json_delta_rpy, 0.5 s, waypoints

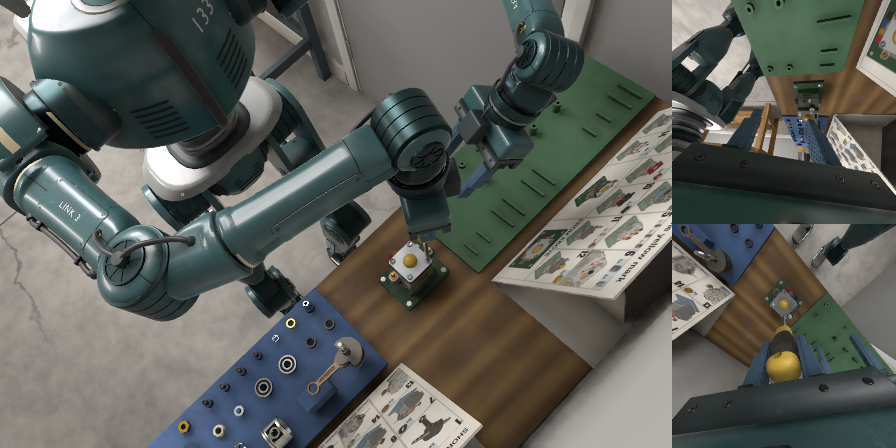R 462 90 235, 0 0 -100, -84 54 0, 33. L 416 198 160, -22 -54 -81, 93 -38 0, 60. Base. Camera 692 -94 888, -42 14 -89, 66 72 -20

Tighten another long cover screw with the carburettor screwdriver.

{"right": {"position": {"x": 1.1, "y": 0.4, "z": 10.7}, "rotation": {"roll": 0.0, "pitch": -0.5, "yaw": 7.1}, "grip": 0.00}, "left": {"position": {"x": 0.1, "y": -0.1, "z": 0.0}}, "base": {"forward": -0.4, "left": 0.1, "turn_left": 0.0}}
